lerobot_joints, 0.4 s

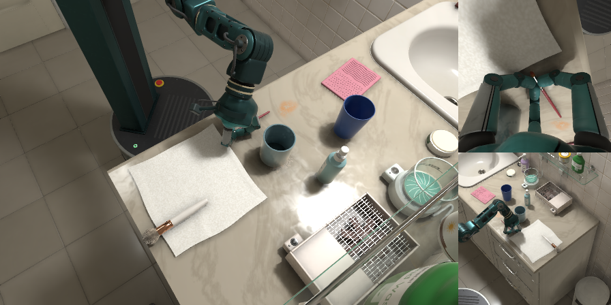R joints 44 32 73 -34 -84 -122, 403 -399 -2, 1 -1 -100, 25 97 0, 3, tips 0 -7 136, 12 7 136, -7 4 136. Torso joints 661. Camera 448 -810 670, -7 47 -88, 98 18 2
{"j1.pos": 44.1, "j2.pos": 32.0, "j3.pos": 73.1, "j4.pos": -34.2, "j5.pos": -83.5, "j6.pos": -121.9, "grip.pos": 2, "thumb_x.pos": 0.0, "thumb_y.pos": -7.3, "thumb_z.pos": 136.2, "index_x.pos": 12.1, "index_y.pos": 7.0, "index_z.pos": 136.1, "middle_x.pos": -7.3, "middle_y.pos": 4.2, "middle_z.pos": 136.3, "t1.pos": 661.4}

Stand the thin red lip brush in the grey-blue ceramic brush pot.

{"j1.pos": 43.7, "j2.pos": 31.8, "j3.pos": 74.8, "j4.pos": -35.0, "j5.pos": -84.7, "j6.pos": -122.5, "grip.pos": 0, "thumb_x.pos": 0.0, "thumb_y.pos": -3.2, "thumb_z.pos": 134.0, "index_x.pos": 6.1, "index_y.pos": 3.0, "index_z.pos": 133.1, "middle_x.pos": -1.5, "middle_y.pos": 0.3, "middle_z.pos": 132.4, "t1.pos": 661.2}
